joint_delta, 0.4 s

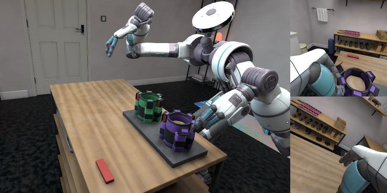R joints 118 21 -52 108 52 -115 64, 732 19 259, 0 0 -100, 100 0 0, 119, tips 21 -13 152, 30 130 154, 6 130 155. L joints 25 53 48 124 63 -86 57, 576 580 136, 38 -43 -82, -75 -67 0, 9, tips 21 -38 153, 23 -81 155, 9 -54 85. Torso joints 279. Camera 980 1054 463, -34 -86 -39, -94 33 10

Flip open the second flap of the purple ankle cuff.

L495494513495505497486491t501491498i501509498m500499495
